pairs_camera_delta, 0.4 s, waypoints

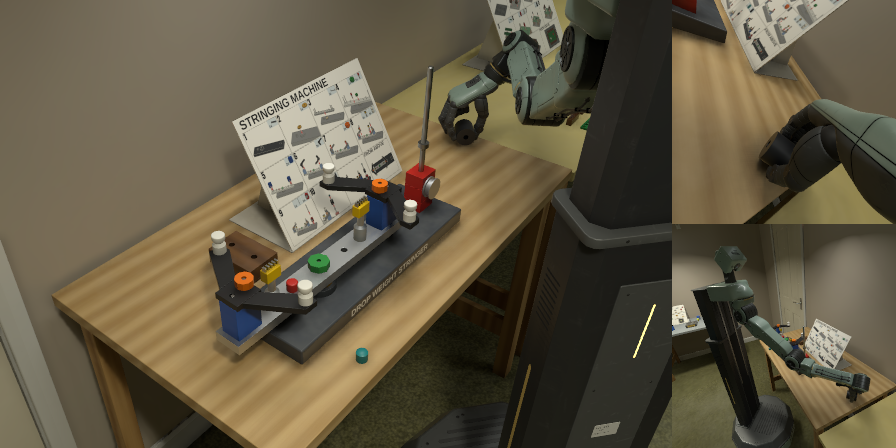R 342 -246 1802, 0 81 59, -100 1 -2, 35, tips 24 26 149, 31 80 150, 8 80 148, -14 52 67. Base. Camera 895, 1 -81 -59

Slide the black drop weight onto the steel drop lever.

position x=+0 y=-10 z=-7 grip=-15 thumb thumb_x=+1 thumb_y=+36 thumb_z=-11 index index_x=-3 index_y=-21 index_z=-7 middle middle_x=-1 middle_y=-19 middle_z=-9 ring ring_x=+0 ring_y=-1 ring_z=+0 | base forward=+1 left=+0 turn_left=+0.0
